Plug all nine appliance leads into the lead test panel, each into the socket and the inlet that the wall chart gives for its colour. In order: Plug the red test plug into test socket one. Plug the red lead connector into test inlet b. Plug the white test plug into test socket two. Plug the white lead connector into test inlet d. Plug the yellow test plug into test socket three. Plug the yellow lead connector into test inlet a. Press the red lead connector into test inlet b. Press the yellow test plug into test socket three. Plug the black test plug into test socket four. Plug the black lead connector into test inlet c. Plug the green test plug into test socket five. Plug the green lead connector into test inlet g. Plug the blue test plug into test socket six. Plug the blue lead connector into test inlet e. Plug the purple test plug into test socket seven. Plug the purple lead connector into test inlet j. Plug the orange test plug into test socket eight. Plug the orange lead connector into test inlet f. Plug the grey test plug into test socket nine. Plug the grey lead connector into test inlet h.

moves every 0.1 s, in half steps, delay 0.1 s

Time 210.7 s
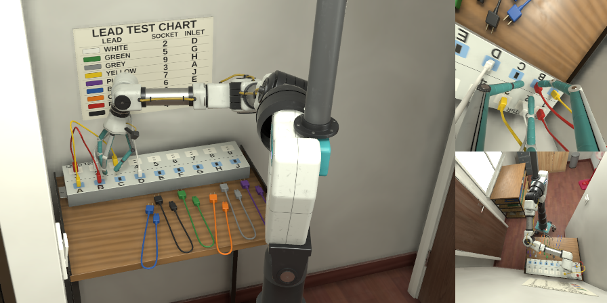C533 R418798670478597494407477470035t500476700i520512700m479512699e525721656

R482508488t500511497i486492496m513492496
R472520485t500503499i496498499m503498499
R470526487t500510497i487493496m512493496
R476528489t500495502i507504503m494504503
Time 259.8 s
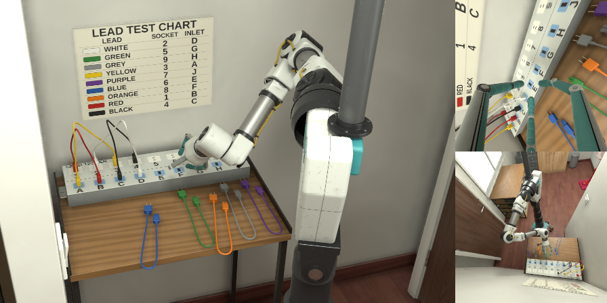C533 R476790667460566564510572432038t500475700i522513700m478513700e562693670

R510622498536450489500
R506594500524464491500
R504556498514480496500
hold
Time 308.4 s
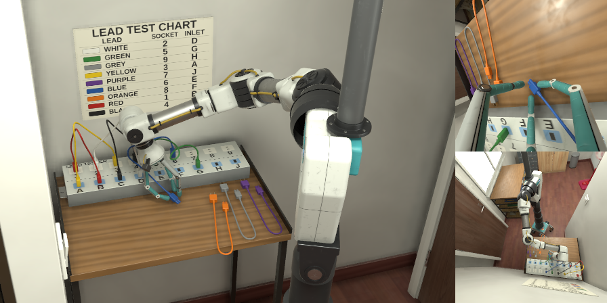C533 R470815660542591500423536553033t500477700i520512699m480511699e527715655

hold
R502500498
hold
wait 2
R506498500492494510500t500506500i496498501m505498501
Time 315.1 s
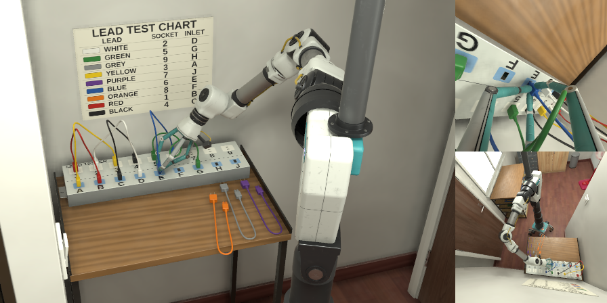C533 R458806683444582486425443467009t500495695i513507698m487504698e567690671

R502522494i467481484
R500524494
R500526494
hold
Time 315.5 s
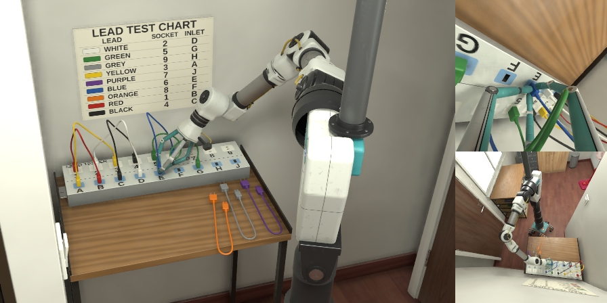C533 R459807684444582486425443467009t500497694i513509698m487503698e566692670

R498518494
R498508494
R498500494
R496494494
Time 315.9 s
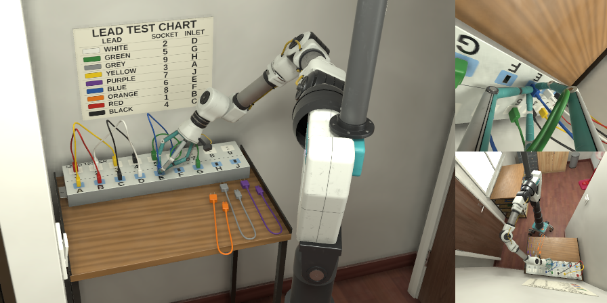C533 R459808683444582486425443467008t500498694i513509698m487503698e566692670

R496490496
hold
hold
R498496496
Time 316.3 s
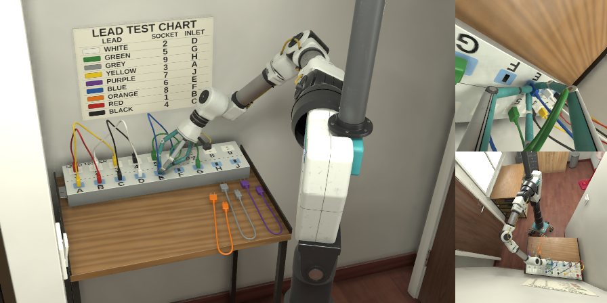C533 R459807683445582485425443467008t500496695i513507698m487501698e566691671

R498498496
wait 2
Rt500513495i470483486m530488487
Rt500501499i483491493m517496494
Rt500488503i499500499m501506500
Rt500483504i505503501m495509501
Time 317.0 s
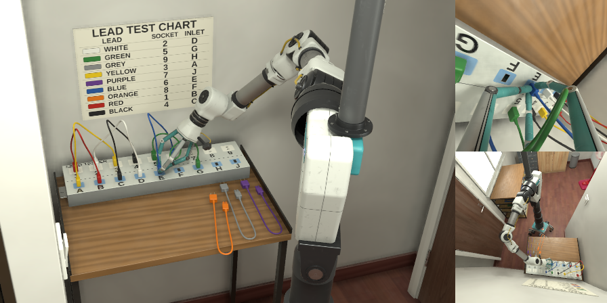C533 R458807683445582486425443467010t500494695i514507699m487501698e566691671

R500500498t500484504i505504501m494510501
Ri504504501m495509501
R504498498t500491503i501501500m497505501
R506496500t500490503m500500501
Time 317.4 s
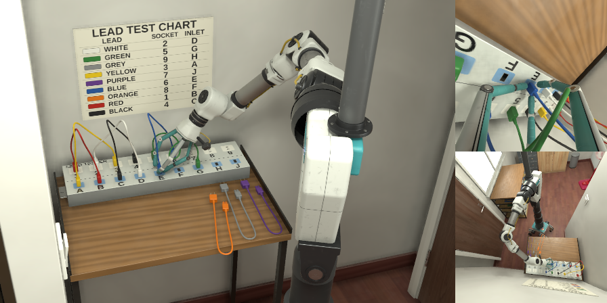C533 R458807683444582485425443467028t500484698i519511699m481512699e566691670

R508488500t500490503m501498500
R514480498t500490503
R520468500t500491502
R526454503t500494501m501499500
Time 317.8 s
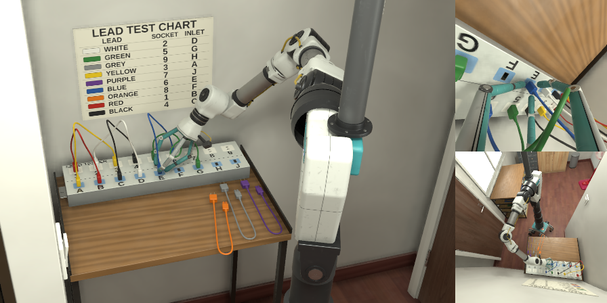C533 R459805683445582485425443467032t500476700i519511699m481512700e567690671

R528450497t500500499
R529456477t500509497i494497498m506496498
R525470449t500517495i485491495m515491495
R518480420t500522493i477486491m523486490
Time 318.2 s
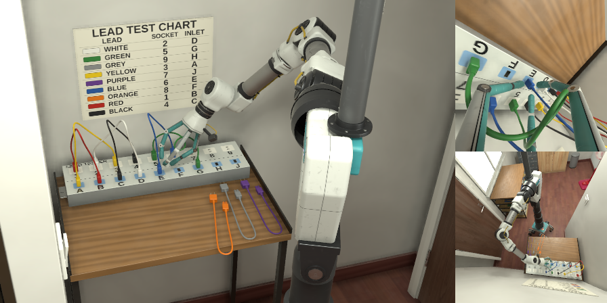C533 R463798682445582486425443467024t500479699i515509698m486509698e570682671

R514484396t500496502i506503502m493504502
R511484380
R517486380502498500500
R524486393506494498500
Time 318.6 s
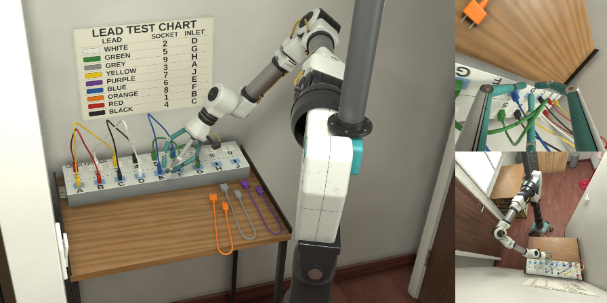C533 R466796666444582486425443467025t500480699i516509699m484509699e573675671

R530488407510490496500
R534488427514486494500
R535490443518482492500
R537492459522478489500
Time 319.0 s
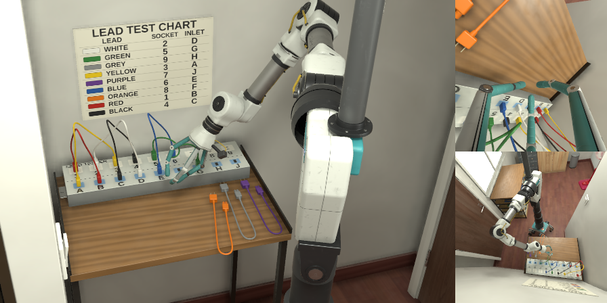C533 R472794652447584488426447459028t500479700i518510699m482511699e571668671

R539494469524474487500
R544496479530468485500e422424484
R552496491538462483500
R558496503544458481500
